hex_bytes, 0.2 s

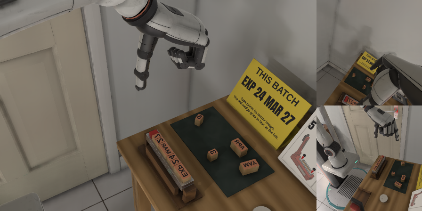R 29 504 610, 0 100 0, 88 0 47, 88, tips 21 -7 177, 21 141 178, 9 62 105, -14 57 93, -30 55 84. Base. Camera 1528, 0 71 71, 100 0 0

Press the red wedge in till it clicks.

8008008008008008004737FF7DE7F47FF8467E8800800800800800800800800800800800800
